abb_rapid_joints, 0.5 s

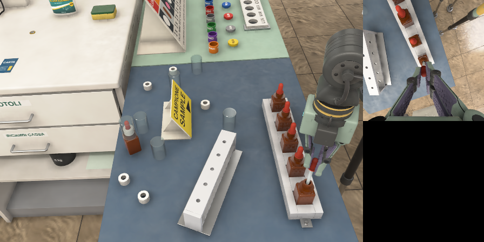R joints -110 109 58 121 56 105 93, 470 229 162, 0 0 -100, -92 40 0, 10. Torso joints 619. Base. Camera 697 639 715, 5 -70 -71, -100 1 -8
MoveAbsJ [-110.1,109.4,58.0,120.7,56.0,105.1,92.7], vmax, fine, tool0;
g_MoveTo 9.6;
Set_torso [619.4];
Set_base [0.0,0.0,0.0];

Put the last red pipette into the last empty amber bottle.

MoveAbsJ [-110.5,107.6,59.8,123.3,58.0,103.5,92.1], vmax, fine, tool0;
g_MoveTo 7.0;
